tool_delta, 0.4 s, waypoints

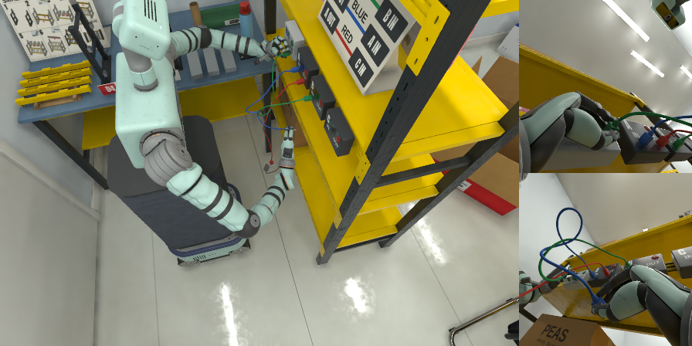R 70 923 729, 11 5 99, 12 -99 4, 9, tips 13 28 105, 18 49 105, 3 49 106. L 64 762 979, 46 -5 -88, -1 100 -6, 9, tips 14 -28 104, 19 -49 106, 4 -50 105. Base. Camera 1829, -4 86 50, 100 5 0

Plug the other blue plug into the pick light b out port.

R499500500500500500491t502520493i498489496m500493497 L496501501500500500491t504466482i498523488m500512494 B500500500
